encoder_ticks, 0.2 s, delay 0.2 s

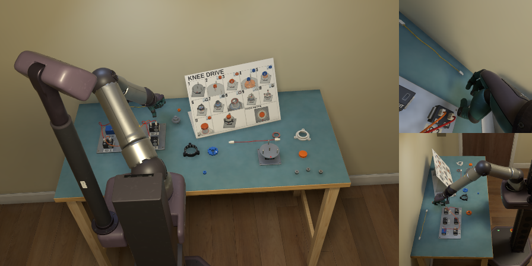R joints -29 58 -30 92 -71 -6 95, 657 53 74, 2 -12 -99, 100 -5 3, 13, tips 17 27 106, 17 67 108, 6 43 74, -10 40 67, -21 39 60. Torso joints 794. Base. Camera -791 -227 1429, 69 4 -72, -1 -100 -7
1712,2713,1703,3092,1236,1976,3125,13,17,27,106,17,67,108,6,43,74,-10,40,67,-21,39,60,794,0,0,2048

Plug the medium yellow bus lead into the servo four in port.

1832,2767,1943,2913,1213,2318,2934,14,17,26,107,17,67,108,6,43,74,-10,40,67,-21,39,60,794,0,0,2048
